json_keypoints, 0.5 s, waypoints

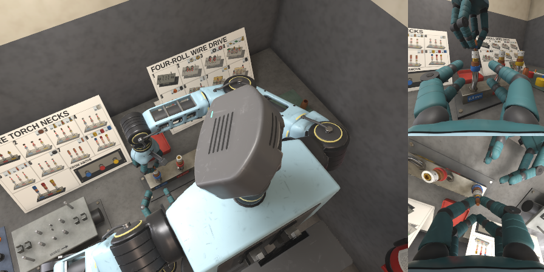R 374 130 179, 0 0 -100, -41 91 0, 3, tips 18 -7 131, 19 13 131, -19 6 130, -19 -5 130. L 290 151 120, 90 -38 22, -39 -92 0, 42, tips 19 29 131, 19 -30 132, -19 -29 131, -19 29 131. Base. Camera -88 165 1079, 45 -23 -86, -49 -87 -2
{"right": {"points": [374.0, 130.3, 299.3, 379.0, 119.5, 179.3, 369.5, 140.9, 179.3], "thumb": [18.4, -6.7, 130.9], "index": [18.6, 12.9, 131.0], "middle": [-18.6, 6.0, 130.0], "ring": [-18.6, -4.6, 130.1]}, "left": {"points": [182.2, 196.9, 93.4, 277.9, 122.7, 119.6, 302.2, 180.0, 119.6], "thumb": [18.6, 28.8, 131.1], "index": [18.6, -29.6, 131.5], "middle": [-18.6, -28.6, 131.4], "ring": [-18.6, 28.9, 131.1]}, "base": [0.0, 0.0, 0.000]}

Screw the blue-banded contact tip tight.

{"right": {"points": [374.4, 130.9, 300.7, 383.4, 110.6, 180.7, 365.4, 150.9, 180.7], "thumb": [18.4, -18.1, 130.6], "index": [18.6, 22.2, 130.8], "middle": [-18.6, 16.0, 130.5], "ring": [-18.6, -16.1, 131.1]}, "left": {"points": [182.2, 197.1, 93.3, 278.0, 123.0, 119.6, 302.2, 180.0, 119.5], "index": [18.6, -29.2, 131.5], "middle": [-18.6, -28.4, 131.1], "ring": [-18.6, 29.2, 131.1]}, "base": [-0.1, 0.0, 0.000]}
